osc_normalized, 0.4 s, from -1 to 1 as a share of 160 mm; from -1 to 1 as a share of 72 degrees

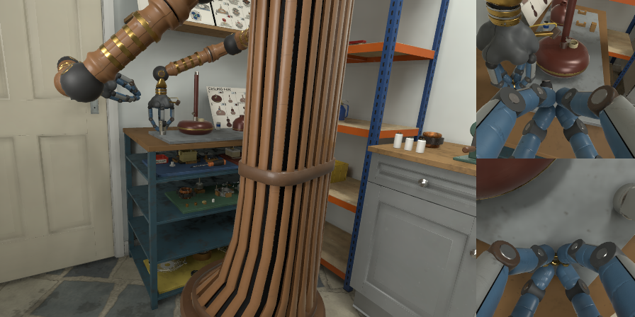R 731 -29 884, 0 0 -100, 45 89 0, 12, tips 0 -16 179, 16 0 179, 0 15 179, -16 0 179. L 640 163 1059, -8 -93 -36, -63 -24 74, 6, tips 0 13 179, 12 0 179, 0 -13 179, -12 0 180. Base. Camera -639 834 1123, 66 -71 -24, -73 -69 6

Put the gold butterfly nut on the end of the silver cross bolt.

[0.000, 0.000, 0.000, 0.000, 0.000, 0.000, 1.00, 0.000, 0.020, -0.014, -0.032, -0.001, -0.022, 0.000, -0.034, -0.022, 0.034, 0.000, -0.022, 0.000, 0.000, 0.000, 0.000, 0.000, 0.000, 0.96, 0.000, 0.000, 0.000, 0.000, 0.000, 0.000, 0.000, 0.000, 0.000, 0.000, 0.000, 0.000, 0.000, 0.000, 0.000]
